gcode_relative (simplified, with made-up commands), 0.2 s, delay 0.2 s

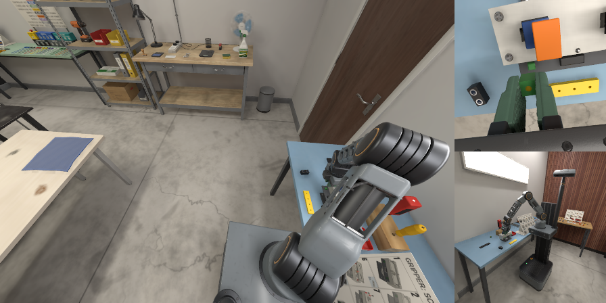R 441 -266 950, 2 -23 -97, -100 -6 0, 15. Base. Camera 14 178 1617, 63 10 -77, 16 -99 0

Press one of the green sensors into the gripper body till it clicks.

G91 G1 X-0.1 Y-0.4 Z-0.2 A0.1 B-0.4 C-0.2 S0.1
